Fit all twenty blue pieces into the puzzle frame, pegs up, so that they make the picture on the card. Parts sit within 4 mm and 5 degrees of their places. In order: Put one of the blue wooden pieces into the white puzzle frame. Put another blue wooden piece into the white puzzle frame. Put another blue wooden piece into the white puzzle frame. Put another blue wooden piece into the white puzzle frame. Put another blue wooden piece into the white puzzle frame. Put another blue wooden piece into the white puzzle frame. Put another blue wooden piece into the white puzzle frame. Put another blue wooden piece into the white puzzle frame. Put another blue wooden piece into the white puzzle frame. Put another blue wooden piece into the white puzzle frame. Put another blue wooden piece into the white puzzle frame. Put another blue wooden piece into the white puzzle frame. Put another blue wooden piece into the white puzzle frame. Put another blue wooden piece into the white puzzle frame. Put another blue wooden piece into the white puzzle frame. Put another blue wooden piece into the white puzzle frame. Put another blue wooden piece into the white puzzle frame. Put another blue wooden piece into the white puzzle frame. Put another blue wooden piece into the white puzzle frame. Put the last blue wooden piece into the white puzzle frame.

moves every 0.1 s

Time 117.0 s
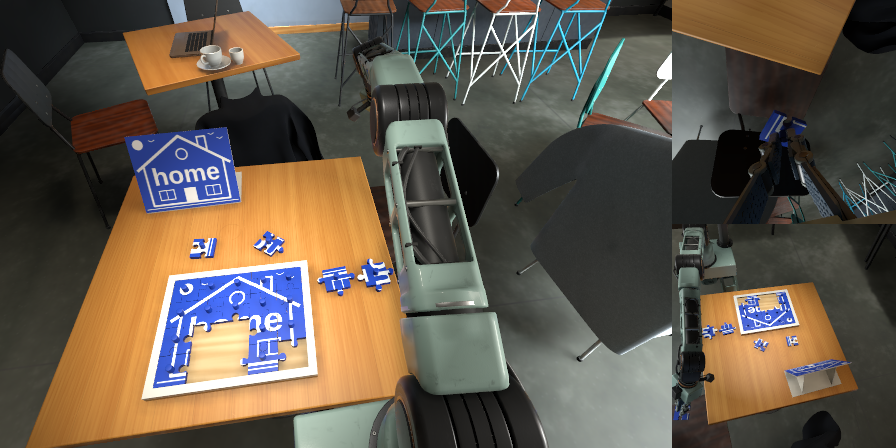C550 R541642451532591525440500580011e520563347

B500484500
B500488500
B500492500
hold
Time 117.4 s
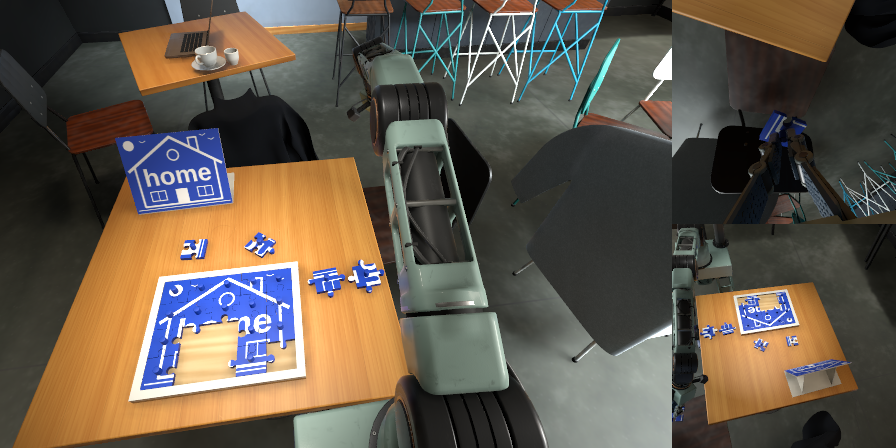C550 R541642451532591525440500580011e521563347

hold
hold
R498500495
R495501489
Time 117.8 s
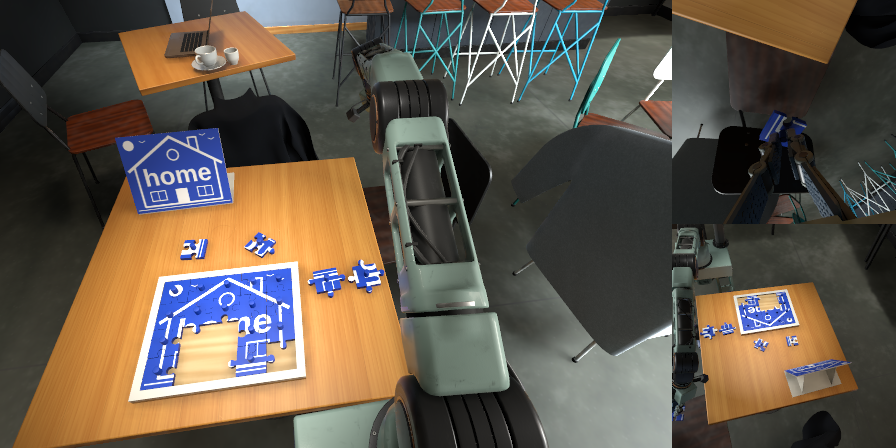C550 R541643449532591525440500580011e521562346

R489500478500499500500
R483500466500498500500
R479500454500498500500
R476501445499498500500
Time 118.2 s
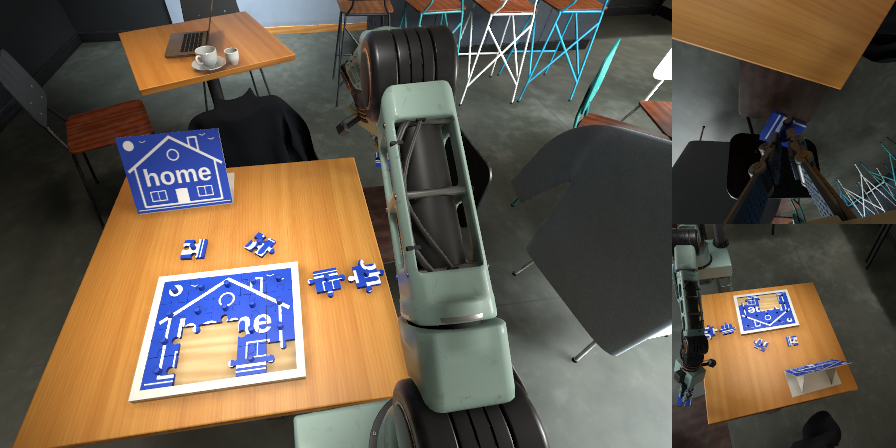C550 R533643434532591527438498578011e516544337

R475502442
R474502442498499500500
R474502443498498500500
R473502442498498500500
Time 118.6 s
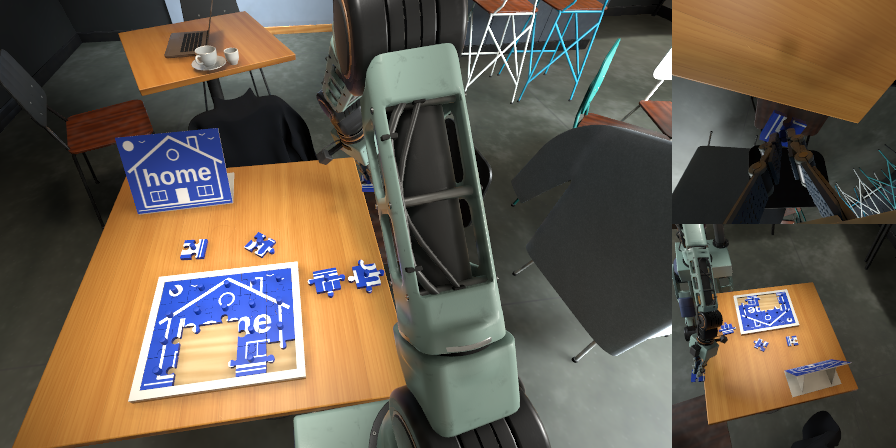C550 R521643409531591528435499576011e509527322

R472502442499498500500
R472503441499498500500
R472504441498498499500
R472503441498498499500
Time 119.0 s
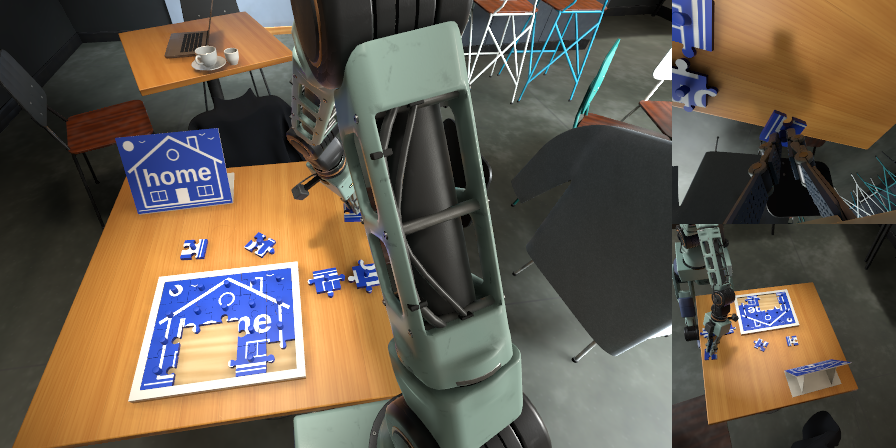C550 R508644384530591529432499574011e502517307

R471502441
R472500443499499500500
R472500442499498500500e493488467
R474501442499498500500e495490469
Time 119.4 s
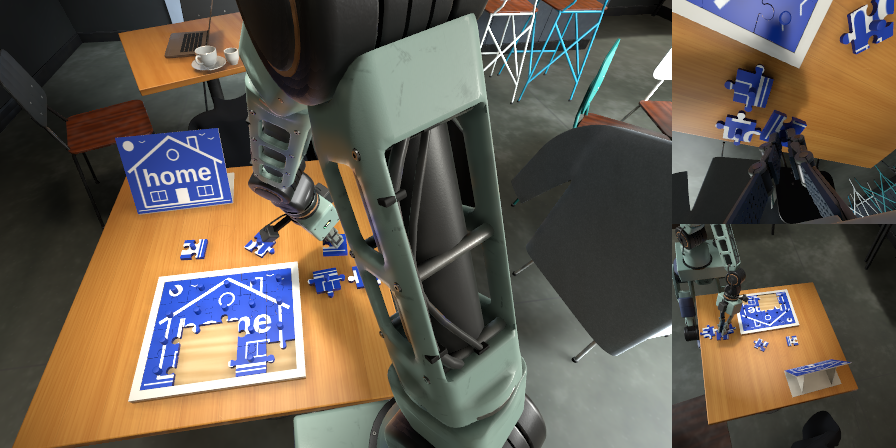C550 R495644359529591530430499572011e498511293

R475502442499498499500e496492472
R474503442499498499500e497494475
R474503443499498500500e499495477
R475502442498498500500e499495478
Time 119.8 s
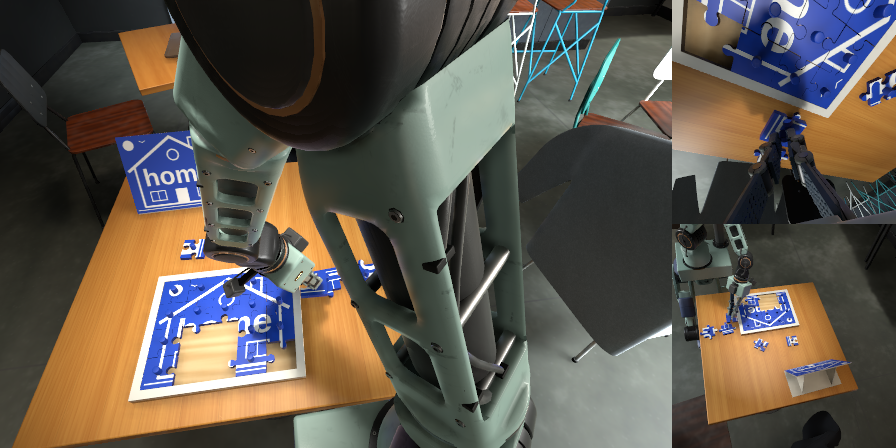C550 R483645334528591531428499569011e497507280

R475502442498498500500
R474502444499498500500
R476502449
R479502458499499500500
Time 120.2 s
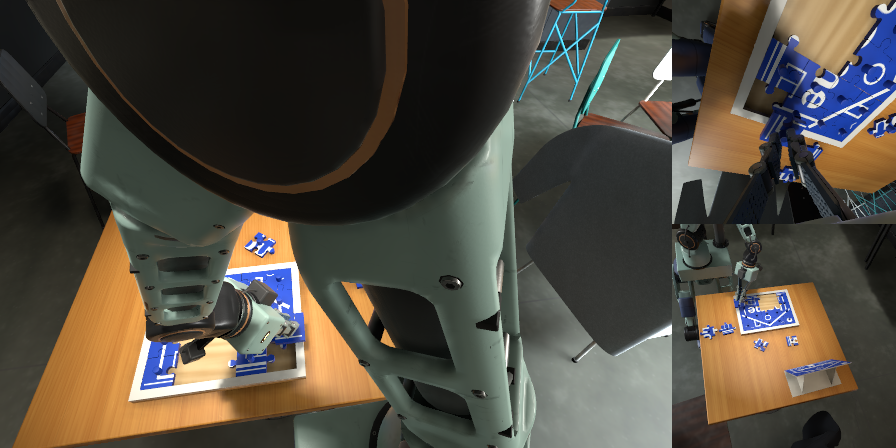C550 R473646311527591532426499567011e495506272

R484503468
R489505479
R494509490
R497512498499499500500
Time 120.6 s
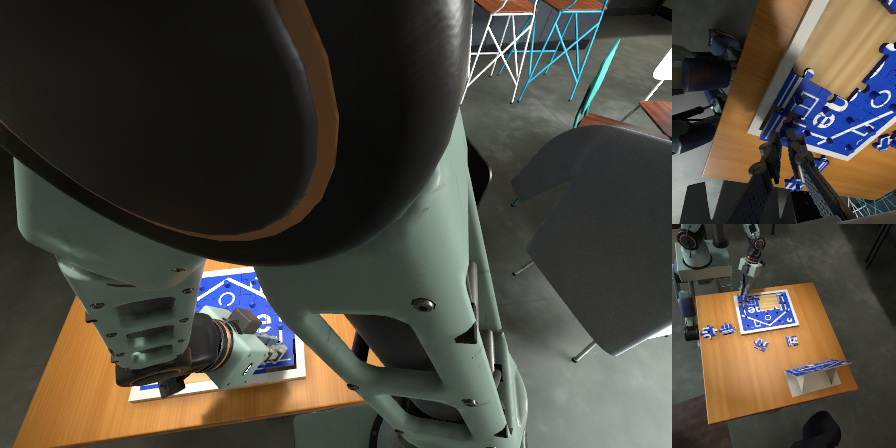C550 R469649304527591531425500567011e491508270

R499511501
R501508502
R501504501
hold
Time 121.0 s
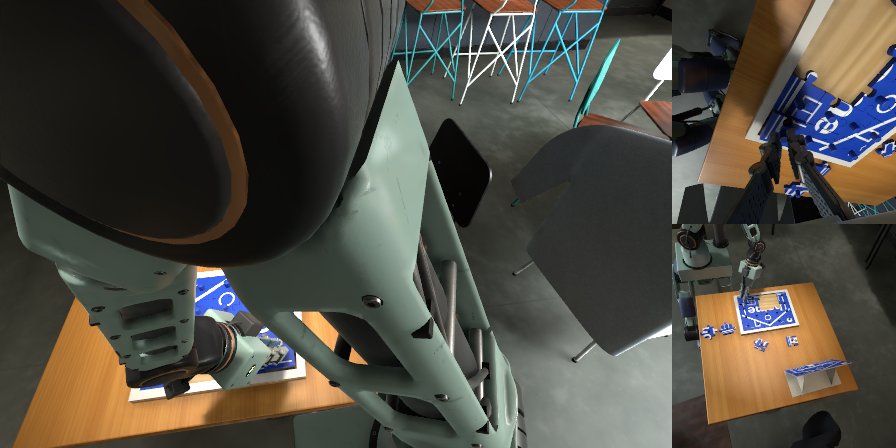C550 R469652304527591531425500566011e488509271

hold
R501500499
R502501499
R502505499
R500508500500501500500
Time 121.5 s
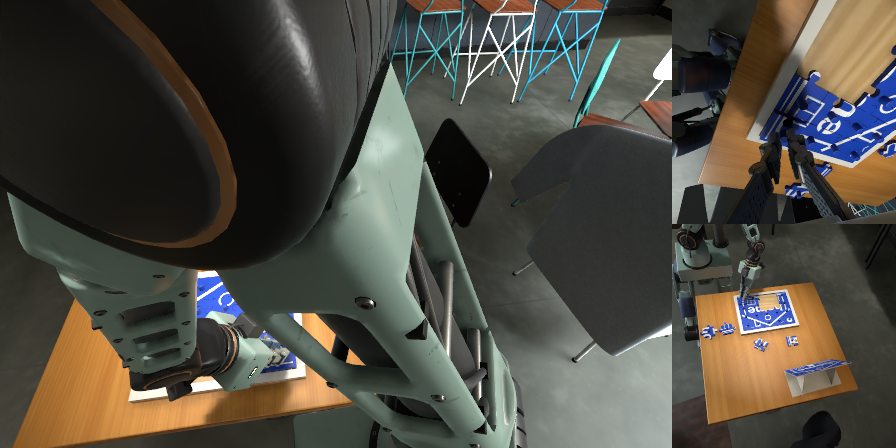C550 R470653304527591531425500566011e487510271

R499508500
R500505500500500500520
R500504500
R500505500
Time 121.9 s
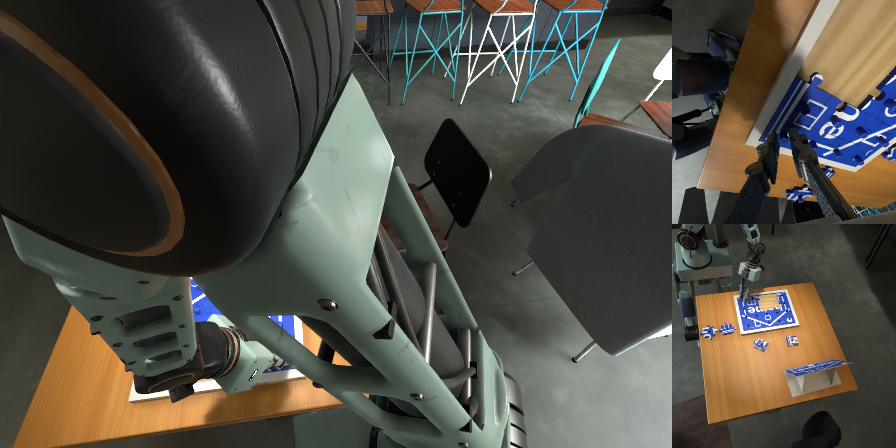C550 R469656304527591531425500567024e484511272

hold
hold
hold
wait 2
R500493500
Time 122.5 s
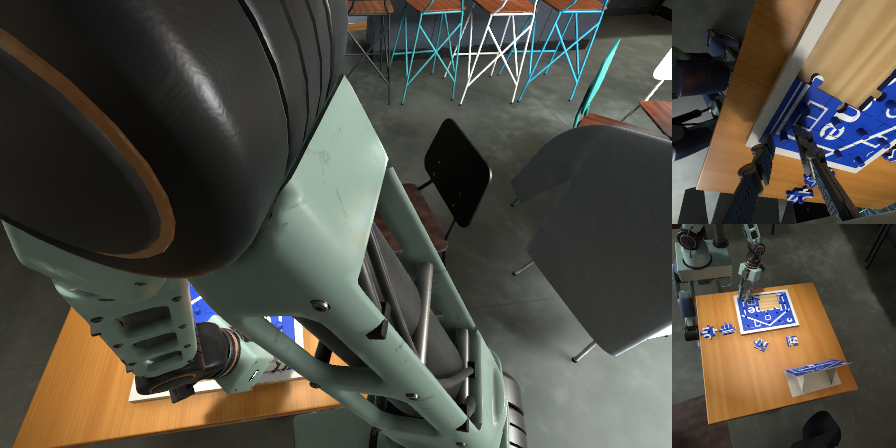C550 R469656304527591531425500567031e484511272

R500484501500500500509
R503477505499503501500
R508475510498508502500
R516483518497516503500
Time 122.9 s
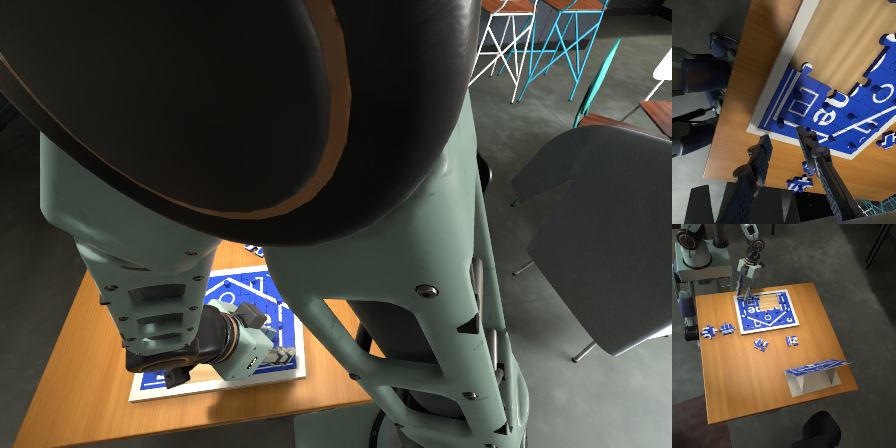C550 R471647306527592528429499570040e494507271

R525493526496524504500
R533499536495532507500
R540499543495538509500
R542498546496541511500
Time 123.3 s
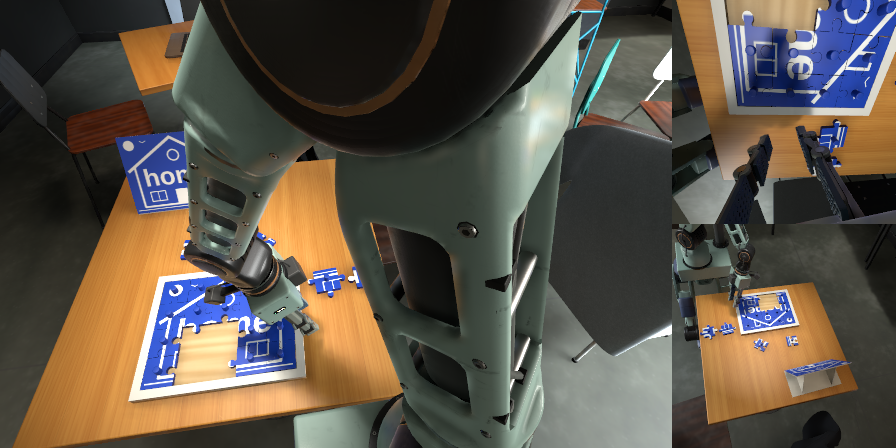C550 R485645320526596509467500594040e502505278

R542498547498541511500
R543499547500541511500
R543500546502540510500
R539501540503536509500
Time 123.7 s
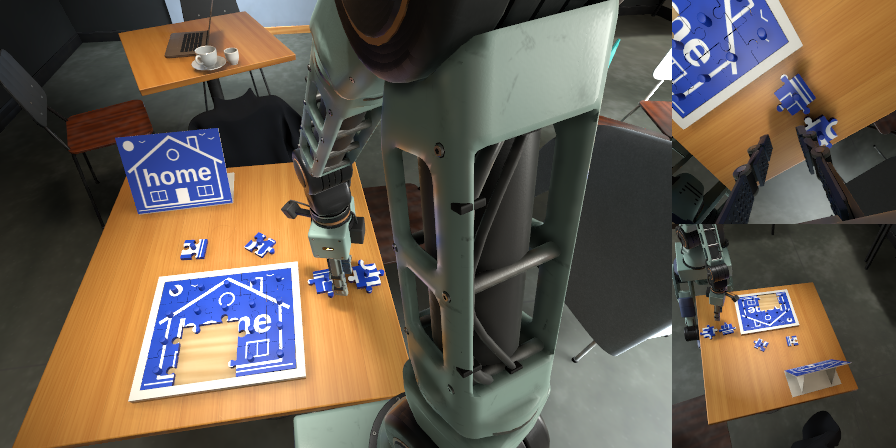C550 R504645339510599496528501596040e509507289

R532502531504530507500
R524505522504522505500e504504512
R516507515503514503500
R508505508502507501500
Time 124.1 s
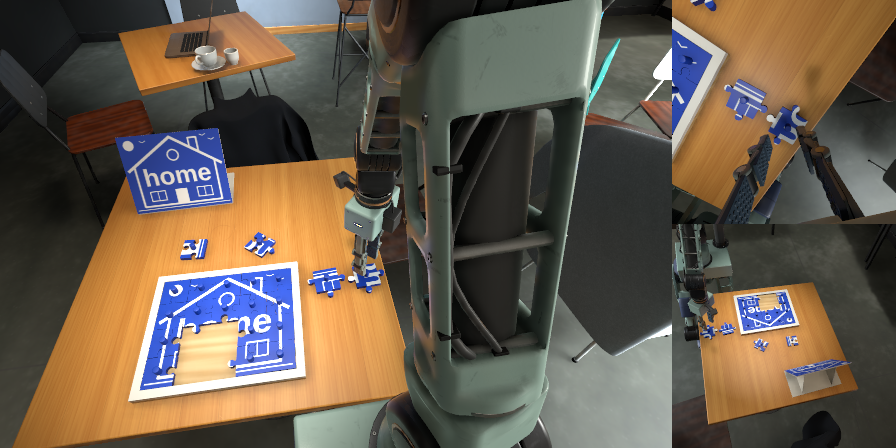C550 R515647350500600499559501581040e512508295

hold
hold
hold
R500512500500500500496
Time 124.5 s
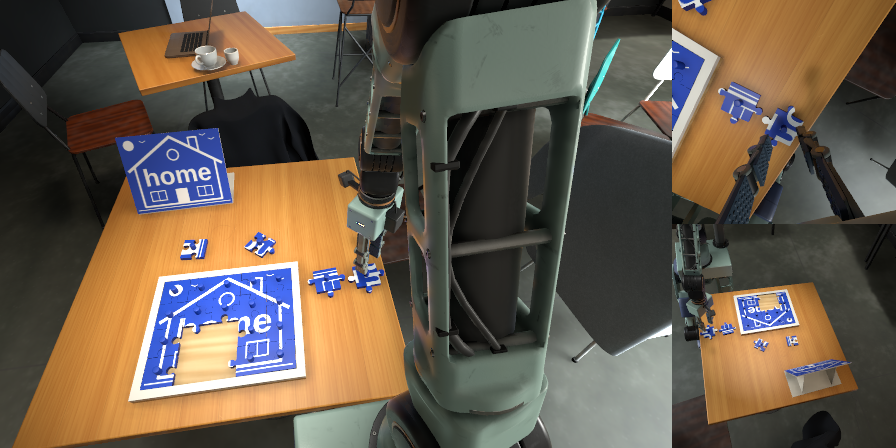C550 R516647350500600500561501579040e513509295

R500523500500500500492
R499526500
R499521500500500500467
R499513499
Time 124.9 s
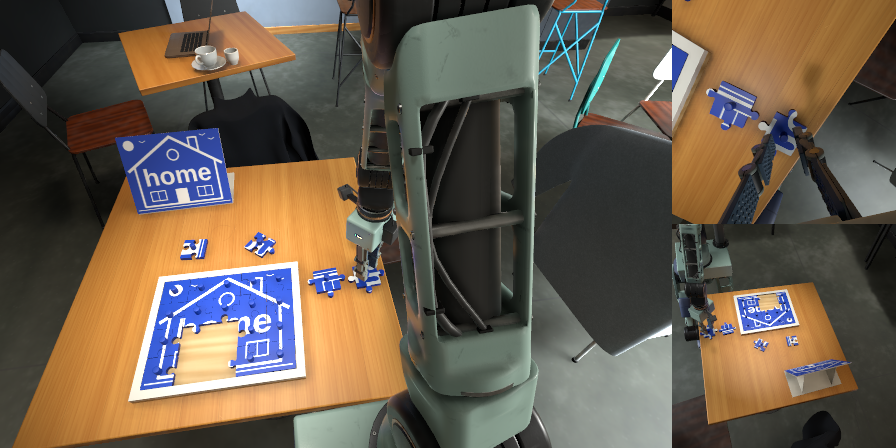C550 R515657350500600499561501579026e511513304

R500505500
R501501500
hold
hold
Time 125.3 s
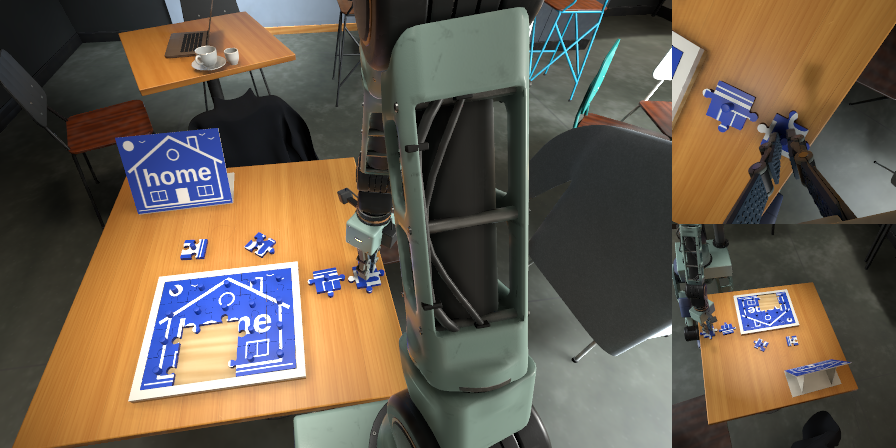C550 R515658350500600499561501579011e511513305

R499493500
R498484499500499500500
R494477497500497500500
R489475495500494500500
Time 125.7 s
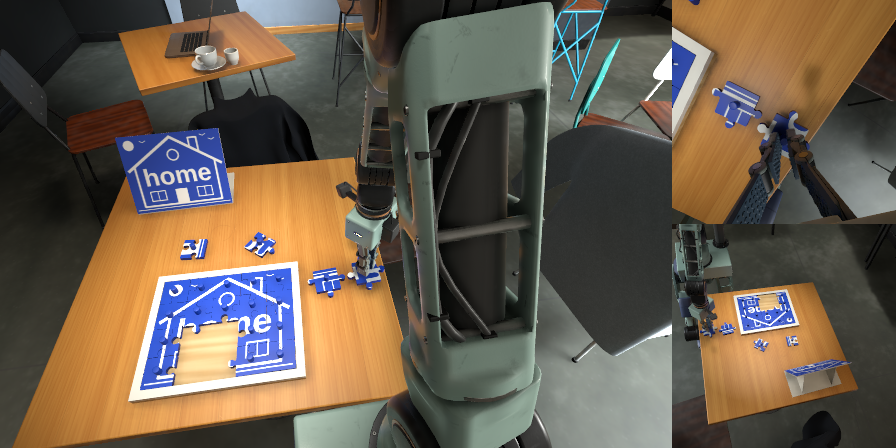C550 R514652350499600500560501580011e511510299

R477478490500487500500
R466484483500480500500
R455492477499473500500
R447498472499468500500
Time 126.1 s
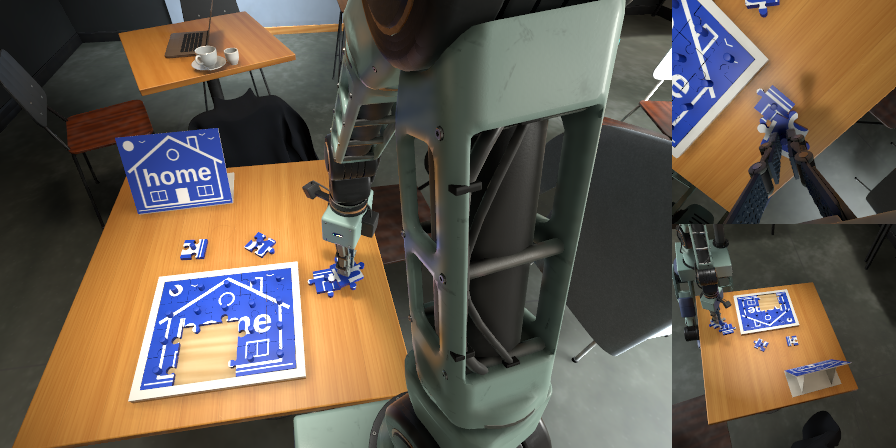C550 R500645344500600500535500594011e511507290

R443501471500466500500
R443501470500466501500
R444501471499466501500
R443501471499465501500
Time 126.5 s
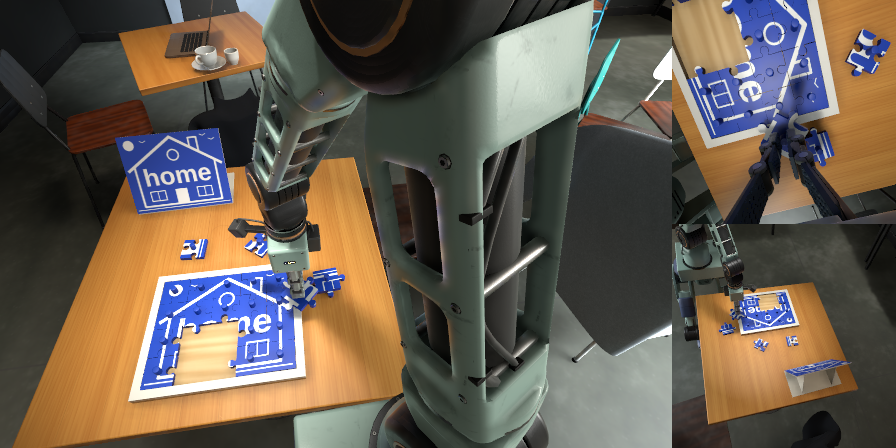C550 R476646332501600500484500599011e505507286

R443501472499466501500
R444501473500467501500e478506498
R449501475500470501500
R457501478500474501500
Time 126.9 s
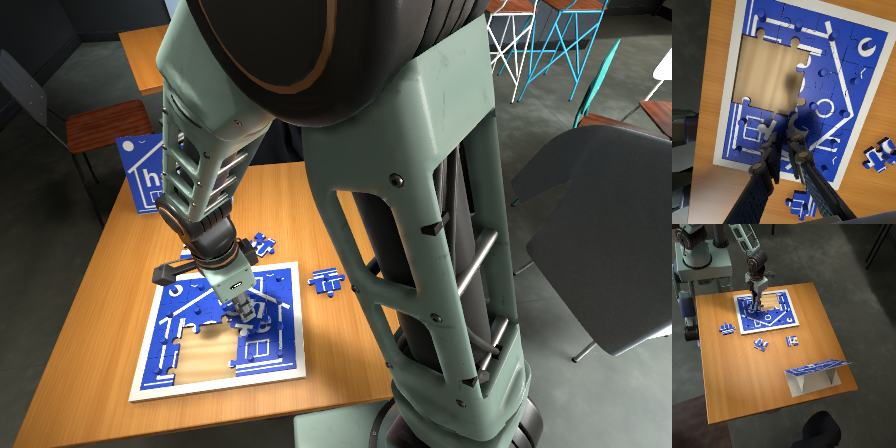C550 R452646320501600500439501579011e496509286

R469503484499481501500
R479506489499488501500
R489511494500494501500
R497513498
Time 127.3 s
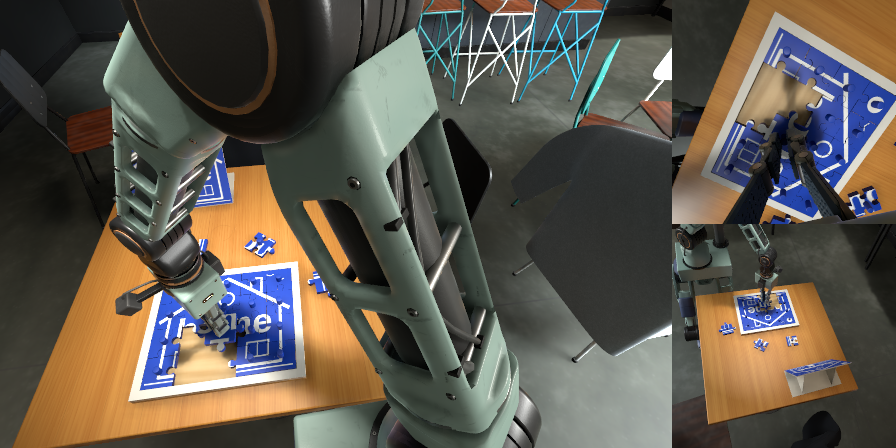C550 R441649315501600500424501565011e491512287

R500511500500500500500
R500507500
R500504500
hold
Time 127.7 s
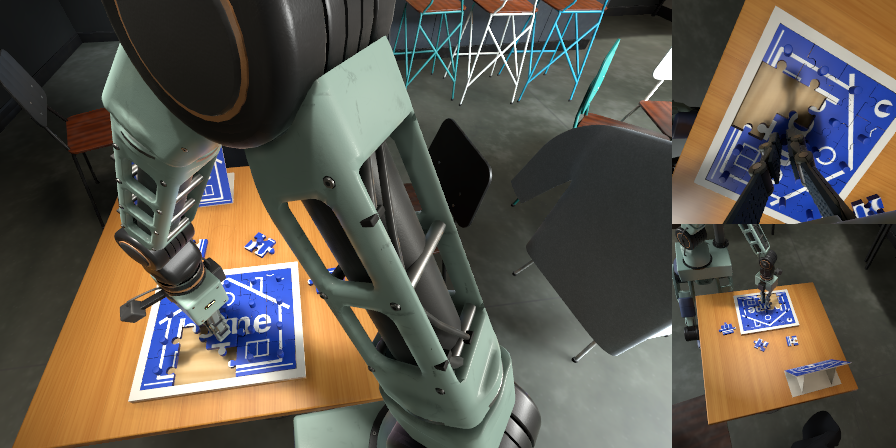C550 R441652315501600500424501565011e488513289

hold
hold
R500500501
R499501501
R499505500
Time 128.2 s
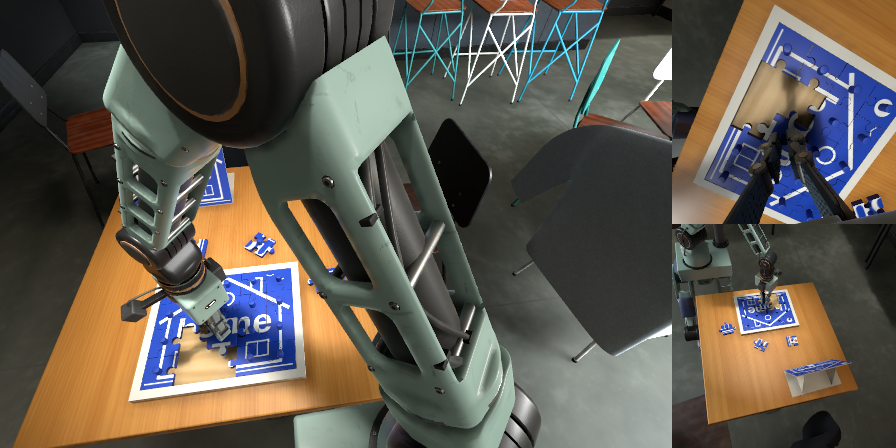C550 R441653316501600500424501565011e488513289

R500509500
R500508500
R500505500500500500520
R500503500
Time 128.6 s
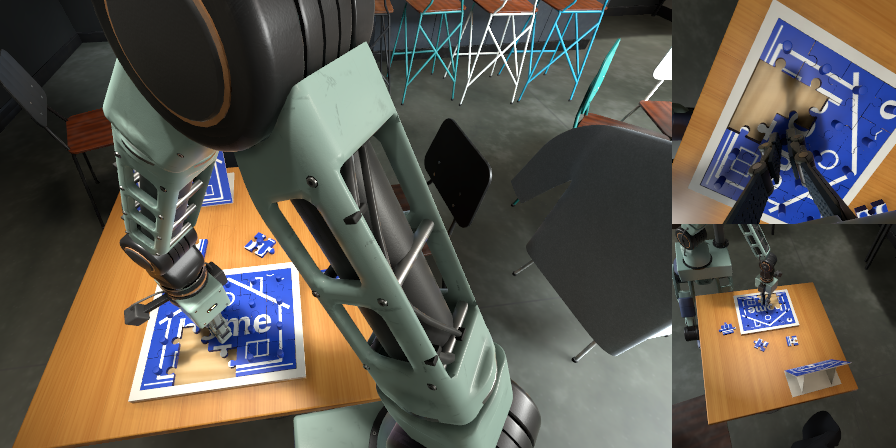C550 R441656315501600500424501565012e486515290

R500504500
hold
hold
hold
hold
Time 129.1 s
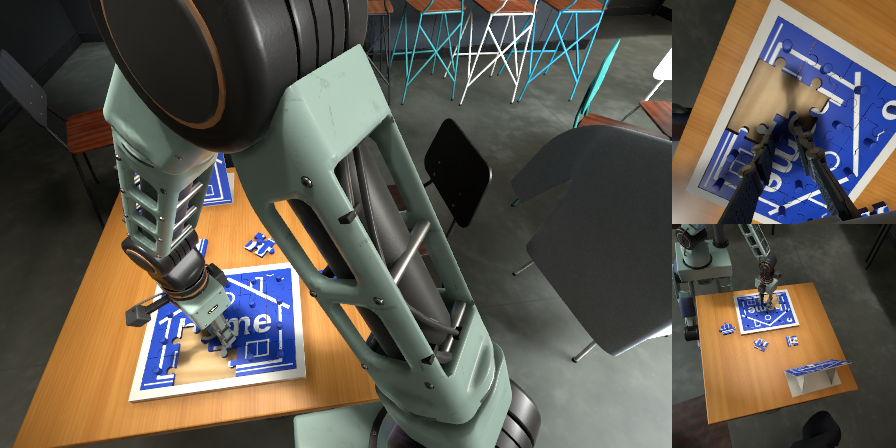C550 R441657316501600500424501565031e486515291

hold
R500492500
R501484501500500500509
R504478503
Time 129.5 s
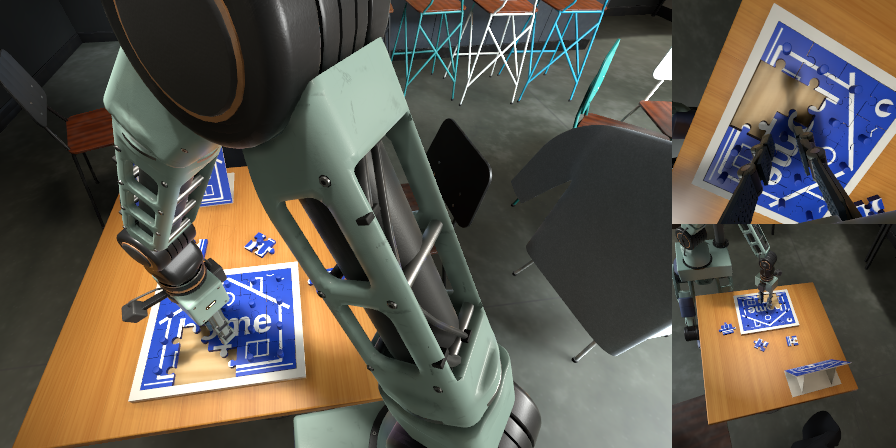C550 R441652316501600500424501565036e488514289

R509477506500501500500
R518482512500503500500
R527491518500504500500
R536497525500504500500
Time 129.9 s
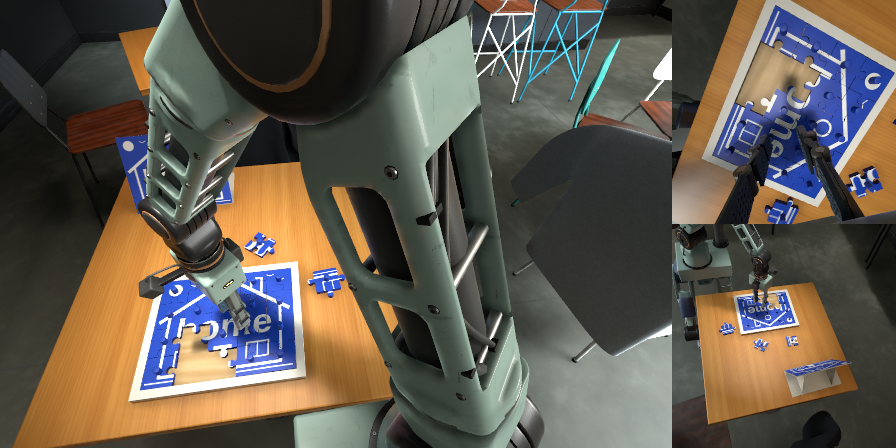C550 R451646322500600500427500568040e496510287

R544499528499505500500
R548499531500506500500
R549499533500506499500
R549498533500506499500
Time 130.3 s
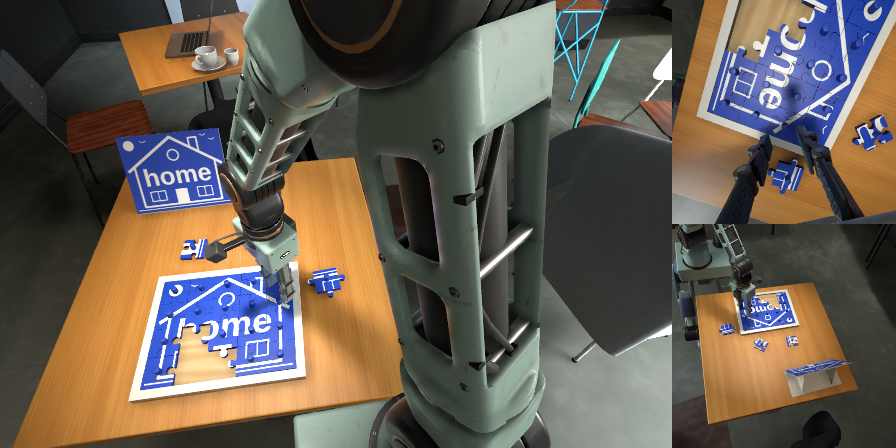C550 R472645335500600499433501574040e505508290

R547499532500505499500
R543500528500505500500e510500506
R535502523501504500500e506501506
R526504517501503499500
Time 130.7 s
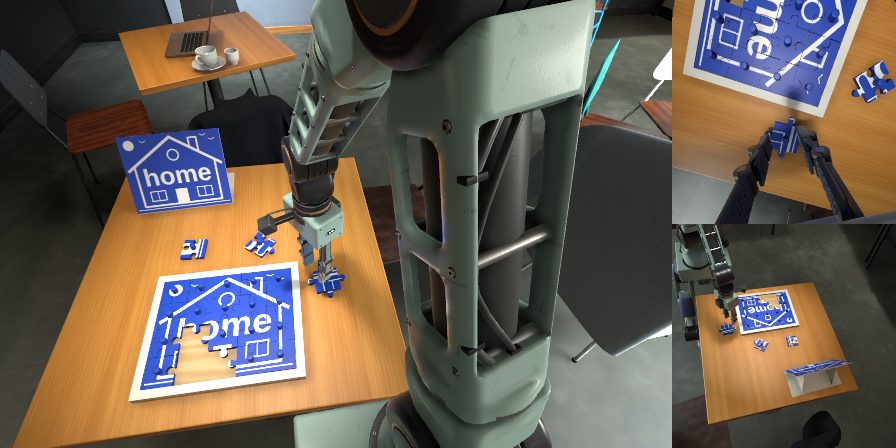C550 R489645346499600500438500578040e510508293

R518507511
R508505505500501499500
hold
hold
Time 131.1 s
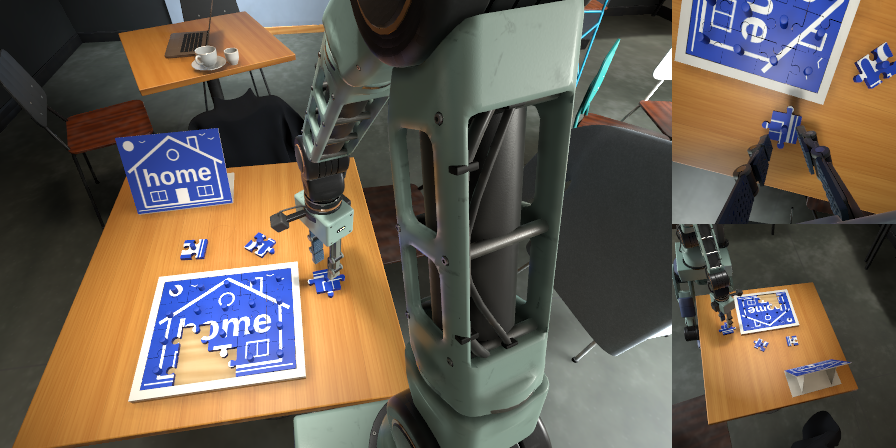C550 R493647348500600499439501579040e511509296

R500500500
R500502500500500500496
R501512500
R501523500500500500492
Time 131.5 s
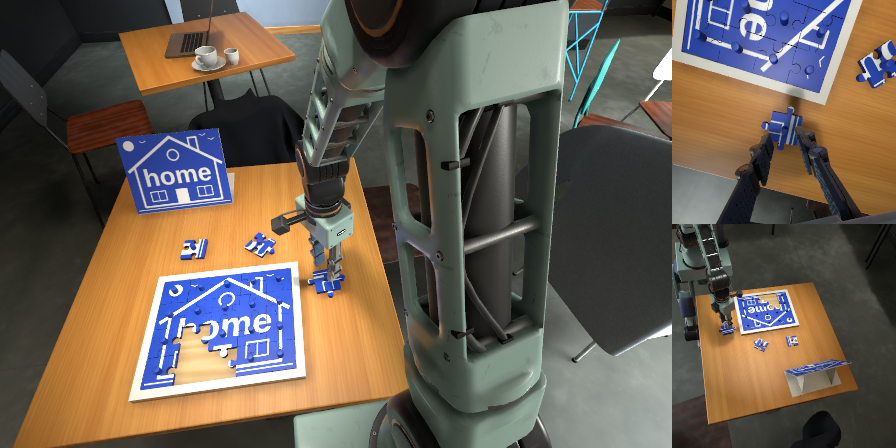C550 R493651348500600499439501579034e510510297

R500525501
R500521500501500500468
R500513500
R500506500
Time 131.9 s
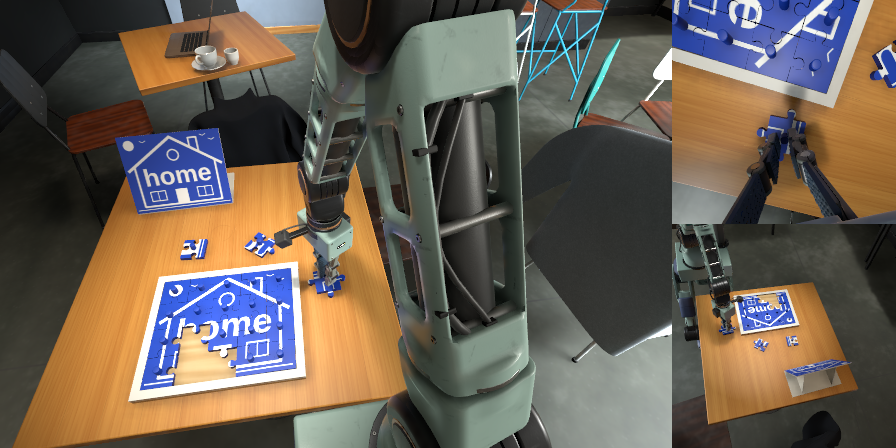C550 R493658348501600500439501579012e508513304

R499502501500500500500
hold
hold
R500494500
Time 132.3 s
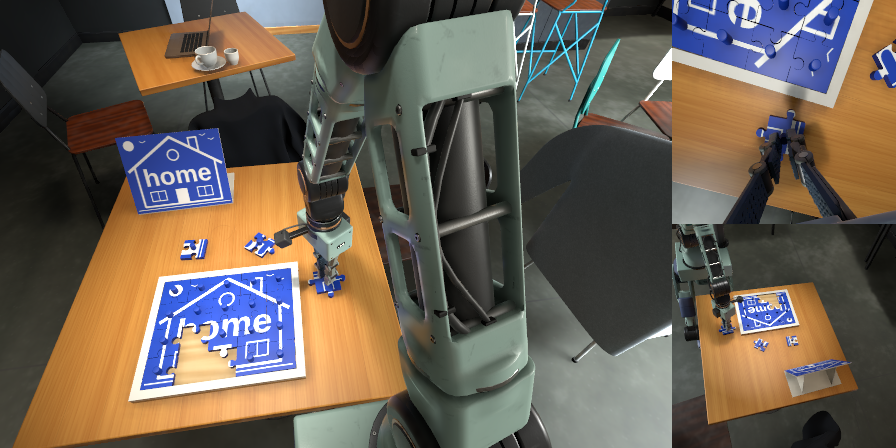C550 R493658348501600500439501579011e508514304

R500486500500501500500
R498478498500504500500
R495475496500508500500
R489478492500516500500
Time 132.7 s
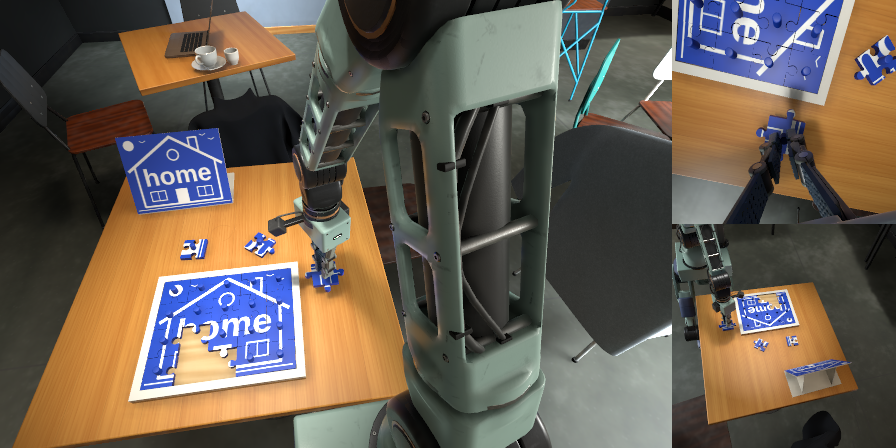C550 R491649347500600500447500585011e510510297

R483484487500525500500
R477492482499534500500
R473497479499540500500
R472499478500542500500
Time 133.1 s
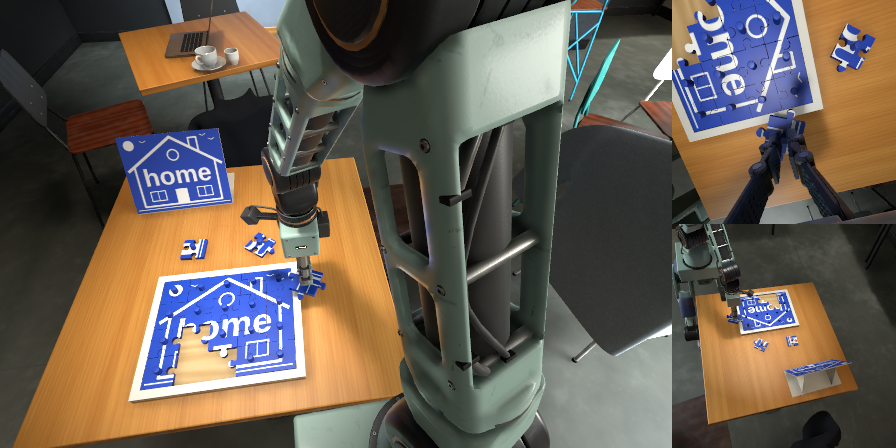C550 R481646339500600500496500600011e506508290

R471500477500543500500
R471499477499543501500
R471499476499544501500
R470500476500543500500
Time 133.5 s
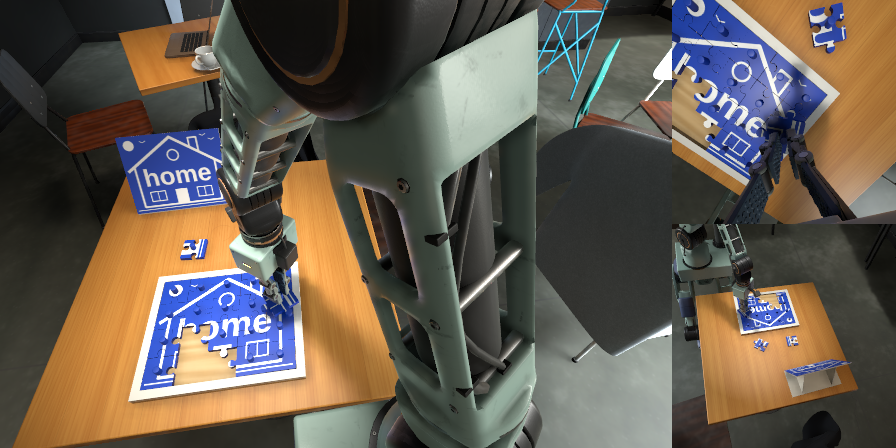C550 R468645329500600499558501582011e500507284

R470501477500543500500
R471501478499543500500e483503485
R471500477499544501500e483503483
R471499477500543501500e486502483
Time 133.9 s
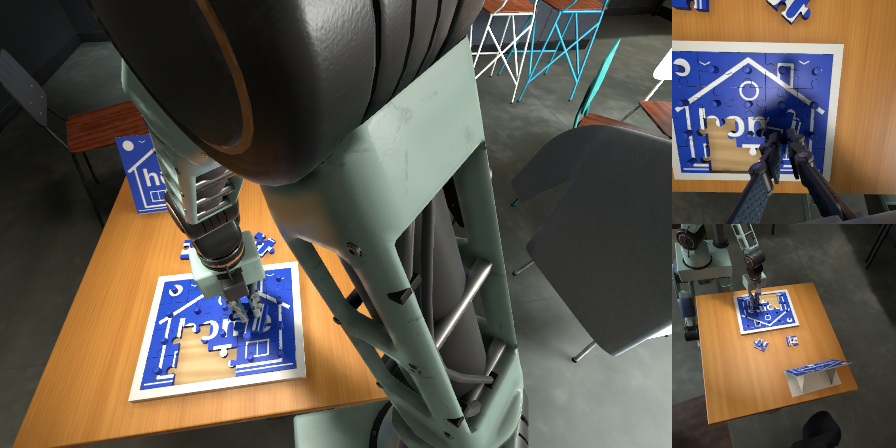C550 R455645319500600499595501530011e493508278

R471499477500543500500
R471499476500543500500
R470500476500543500500
R471500478500543501500
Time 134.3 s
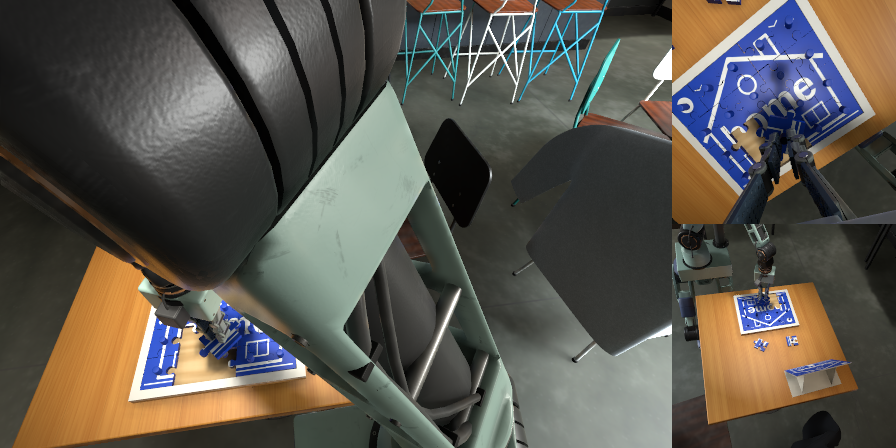C550 R441645309500600500594500467011e486510270

R470499479500542501500
R474499480500538500500
R479501483500532500500
R485505487500524501500
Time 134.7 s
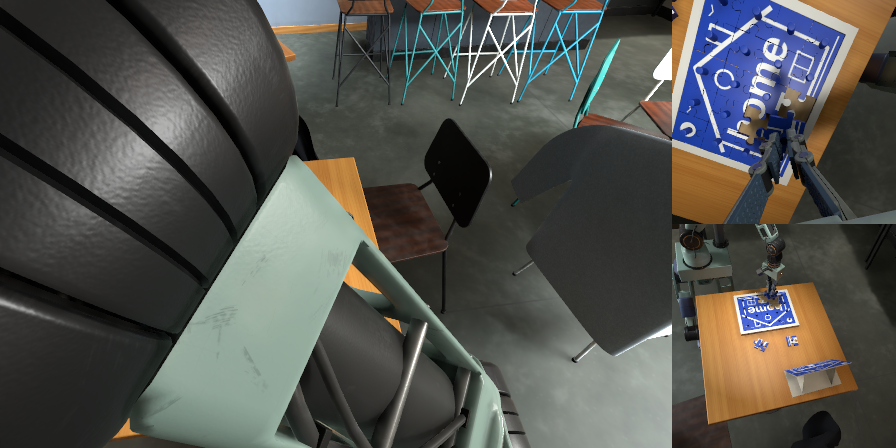C550 R431645301500600500564501423011e479513263

R491508492500516501500
R496511497499508500500
R498513499
R499511500
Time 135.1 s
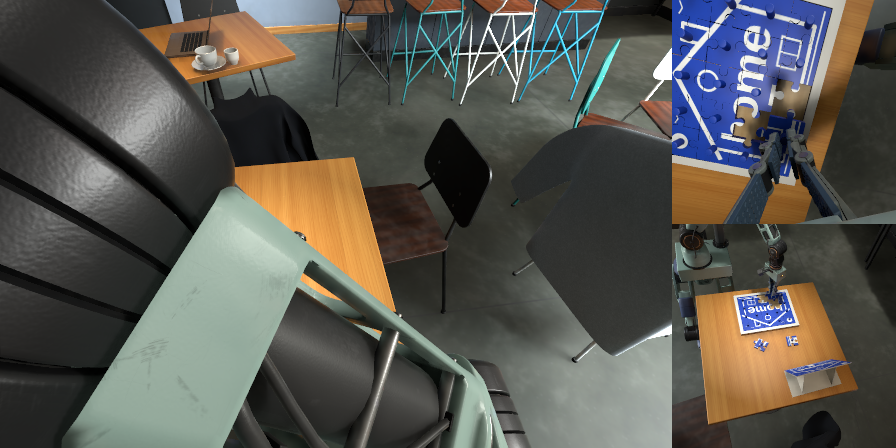C550 R429650300500600500556500417011e475516262

R500507500
R501503501
hold
R500500500
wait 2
